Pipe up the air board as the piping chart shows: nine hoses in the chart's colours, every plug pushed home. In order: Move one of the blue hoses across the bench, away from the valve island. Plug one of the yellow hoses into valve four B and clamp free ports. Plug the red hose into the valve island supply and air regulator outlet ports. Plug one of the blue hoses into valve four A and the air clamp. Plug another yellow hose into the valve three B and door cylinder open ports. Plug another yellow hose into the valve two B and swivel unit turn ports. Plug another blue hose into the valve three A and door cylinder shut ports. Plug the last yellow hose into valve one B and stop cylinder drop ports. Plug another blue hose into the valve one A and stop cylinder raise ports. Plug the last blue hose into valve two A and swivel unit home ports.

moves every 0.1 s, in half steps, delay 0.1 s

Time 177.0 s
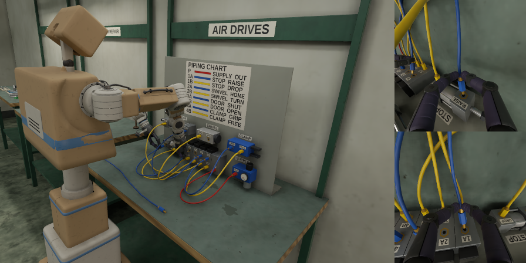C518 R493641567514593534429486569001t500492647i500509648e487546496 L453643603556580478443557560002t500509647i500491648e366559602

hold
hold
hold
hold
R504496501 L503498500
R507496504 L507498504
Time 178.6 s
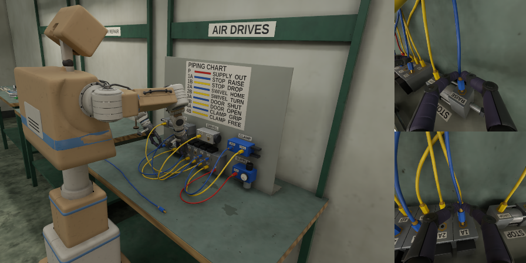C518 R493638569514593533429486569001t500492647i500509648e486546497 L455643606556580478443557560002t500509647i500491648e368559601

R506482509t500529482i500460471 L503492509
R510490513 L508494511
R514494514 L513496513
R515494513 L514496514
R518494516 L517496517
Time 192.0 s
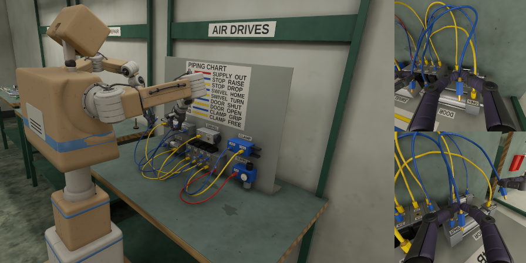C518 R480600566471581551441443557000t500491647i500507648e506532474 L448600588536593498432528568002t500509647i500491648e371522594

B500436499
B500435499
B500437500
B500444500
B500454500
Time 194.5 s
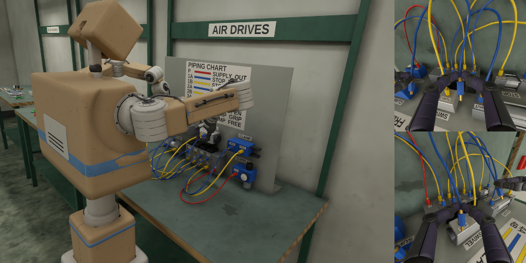C518 R514601535471581552441442557000t500491647i500507648e539533443 L483603556535594498432527568002t500509647i500491648e406524563

R489524514 L528586498t500480490i500527486
R486526517 L530594496t500477488i500530482
R486526517 L530590496t500475486i500534479
R487522513 L525578497t500472484i500537476e538554479
R489518508500498500500 L520568497t500470482i500540473e537544481
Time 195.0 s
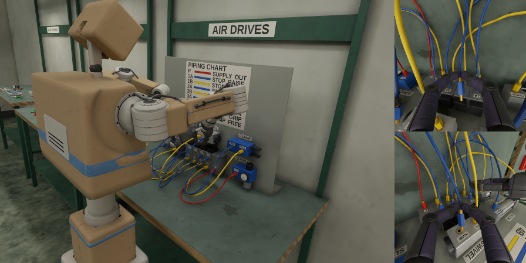C518 R511608539471581551441442557000t500491647i500507648e536537448 L491626555535594497432527568002t500509647i500491648e416539560

R491512506 L514546497t500469481i500541471e526532483
R494508503 L509530497e516526487
L503512497t500472483i500538474
L500502497t500477488i500531482
Lt500483492i500523489
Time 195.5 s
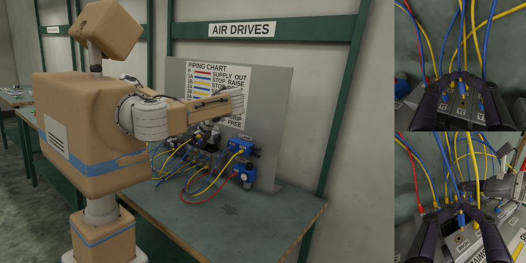C518 R510612541470581551441443557000t500491647i500507648e534539451 L495638555535594498432527568001t500509647i500491648e421546557

hold
hold
hold
hold
hold
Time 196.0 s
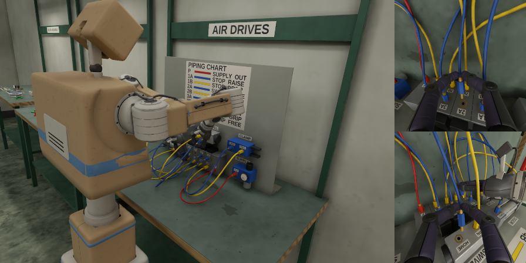C518 R510612541470581551441443557000t500491647i500507648e534539451 L495638555535594498432527568002t500509648i500491648e421546557

hold
hold
hold
hold
hold
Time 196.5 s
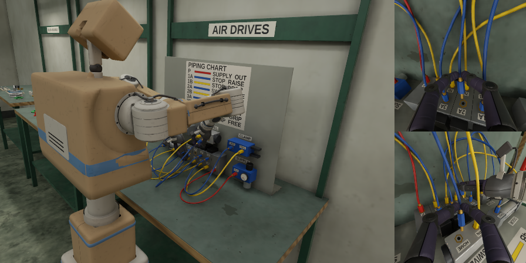C518 R510612541470581551441443557000t500491647i500507648e534539451 L495638555535594498432527568002t500509648i500491648e421546557

hold
R507500504 L507500504
R515502510 L515502513
R520504514 L521504519
R520502514 L520504517
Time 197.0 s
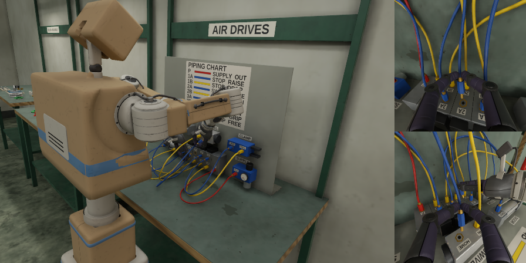C518 R511612543470581551441443557000t500491647i500507648e533540452 L497639556535594498432527568002t500509648i500491648e423547556

R515502510 L513504513
R510500504 L507500507
hold
L499496499
hold
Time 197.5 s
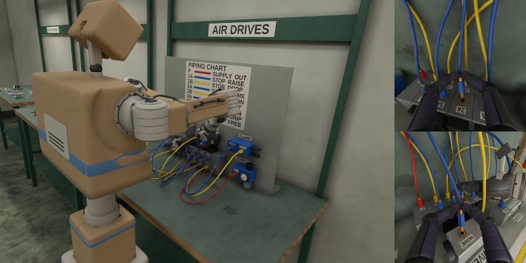C518 R515613546470581551441442557000t500491647i500507648e531541454 L501640560535594498432527568002t500509648i500491648e426549553

hold
L496494499
L494490500
L493490499
hold
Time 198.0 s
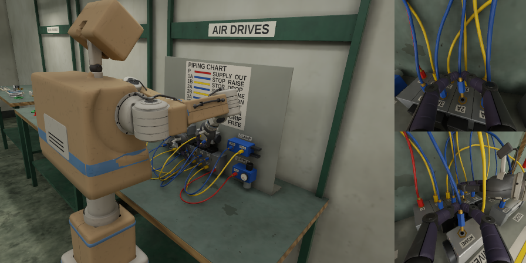C518 R515613546470581551441442557000t500491647i500507648e531541454 L500640560535594498432527568002t500509648i500491648e425549553

hold
hold
R501498501 L501496501
R506498506 L507496504
R507498507 L508498506
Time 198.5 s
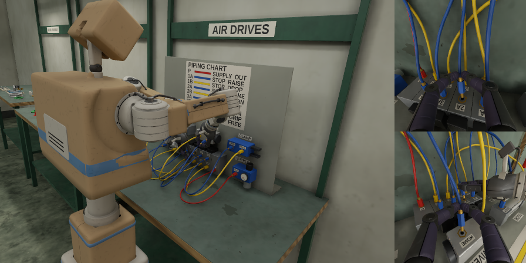C518 R515613546470581551441442557000t500491647i500507648e530541455 L500639560535594498432527568002t500509648i500491648e425548554

R507498507 L508500506
R504498504 L506498506
R504496501 L501496501
R503486494 L496488501
R503474489 L493478504t500480490i500527486
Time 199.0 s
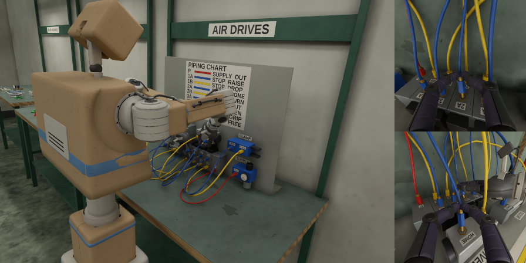C518 R517613548470581551441442557000t500491647i500507648e528542457 L502639562535594497432527568002t500509648i500491648e428550551

R506466489t500519491i500475486 L493472507t500477488i500530482
R509466492t500521489i500471483 L496470507t500475486i500534479
R511476500t500524487i500468480 L503480511t500473484i500537476
R513488507t500526485i500464476 L508488514t500470482i500540472
R515496513t500528483i500462473 L513496516t500469481i500541471
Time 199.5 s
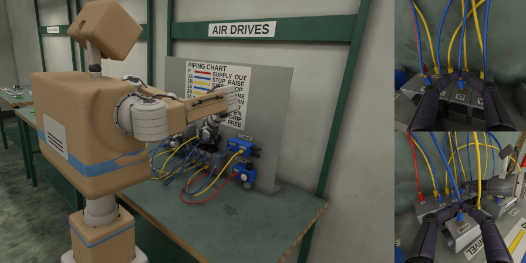C518 R518607546470581551441443557000t500491647i500507647e529538455 L501634563535594497432527568001t500509647i500491648e427547553

R515498513t500529482i500460471 L513496516
R520496517 L514496520
R524496521 L517496523
R521496519503504497500 Lt500470481
L511496514
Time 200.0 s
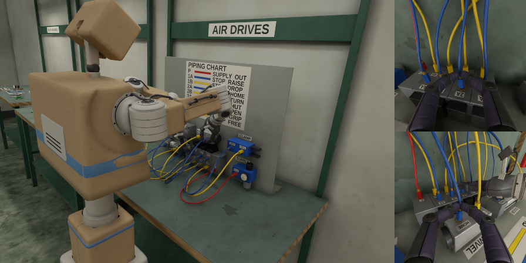C518 R520607549469581550441442556000t500492647i500507647e524540460 L503634565535594497432527569001t500508647i500491648e431549548

R515494510
hold
hold
R514496509i500461472
R511496509t500521487i500470480 L507496510t500478487i500532480
R508496506t500506495i500491493 L506496506t500494495i500512493
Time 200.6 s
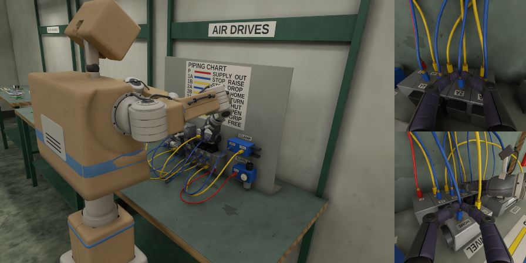C518 R520607549469581550441443557000t500492647i500507647e524540460 L503634565534594496432527568001t500508647i500491648e431549548

R503496503t500495499i500506499 L503496503t500505498i500496498
R501496501t500494500i500509500 L499496501t500506499i500494499
R497496497t500493500i500510501 L499494499501498499500t500507500i500493500
R490490487t500496500i500506501 L490492490t500504501i500495501
R493476479i500502500 L486484489i500498500
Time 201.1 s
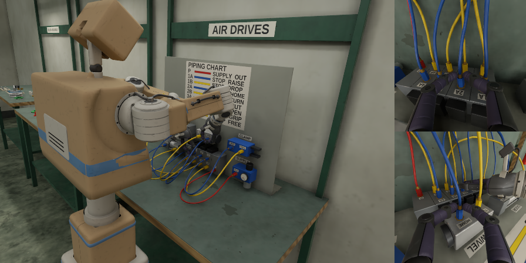C518 R521608550470581551441443557009t500487646i500512646e526539458 L504635566535594498432527568009t500513645i500488646e429548550

R502468473500500497500t500501500 L483476488t500499500
R507464470499500496500i500499500 L478472488i500501500
R510458470494500491500 L466464480
R509456472493502487500 L457454470
R506456475492502480500 L448440467
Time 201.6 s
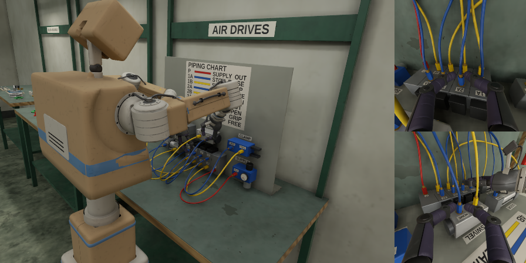C518 R522601544474582551439445558014t500485646i500515647e531533453 L499629563535594498432527568014t500515646i500485646e423543556

R504462479492502477500 L447430468e456450524
R504462482490502476500e470450510 L449416477501500501500e457438516
R506464480489502474500e466454514 L453406490503500503500
R506464480489502474500e464460515 L460406505506500503500
R506464480490504473500e463464517 L466408519511498503500
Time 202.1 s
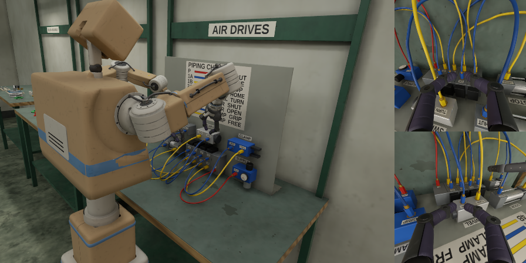C518 R525592540490589545432460562013t500485646i500515647e528521452 L488613557536593500432526568013t500515646i500486646e410529562

R504464482490504473500e460464514 L470412535517496506500
R504466482490504473500 L473416549523496506500
R507464482490502476500 L475422563524496505500
R506466480490502476500 L477428568524496505500
R504468484492502477500 L479436562523496506500
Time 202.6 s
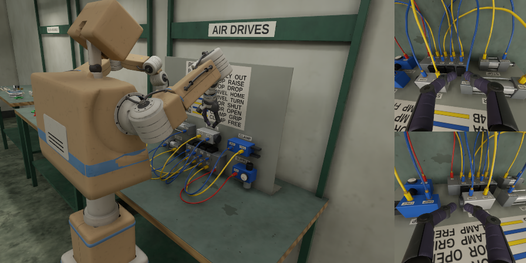C518 R527583535514592537427484566013t500485646i500515647e519511454 L479589568533593516429513570013t500515646i500486646e403514560

R504474484492502480500 L482444554520496506500
R504480487495502486500 L488458539514496503500
R502486490496502490500 L493474524510498502500
L496486510507498501500
hold
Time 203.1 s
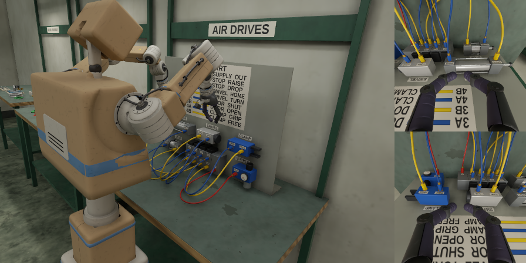C518 R529577532528591531427499568013t500485646i500515647e512507456 L475577582529591529427501569013t500515646i500486646e402508557

hold
hold
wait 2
R500498494 L500498494
R501498493
hold
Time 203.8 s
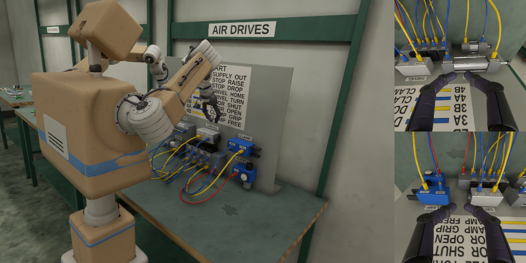C518 R529577532529591531427500568013t500485646i500515647e511507456 L475577582529591531427500568013t500515646i500486646e402508557

hold
hold
hold
hold
hold
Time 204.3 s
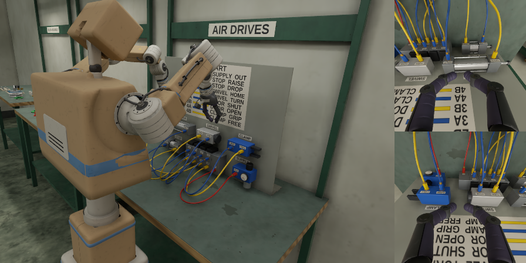C518 R529577532529591531427500568013t500485646i500515647e511506456 L475577582529591531427500568013t500515646i500486646e402508557

hold
hold
hold
hold
hold
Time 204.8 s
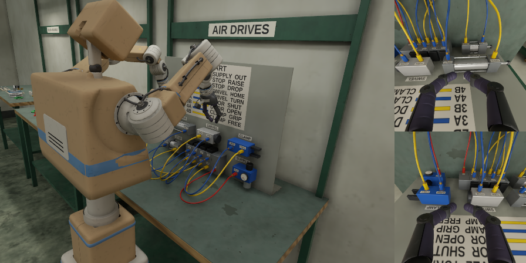C518 R529577532529591531427500568013t500485646i500515647e511506456 L475577582529591531427500568013t500515646i500486646e402508557

done
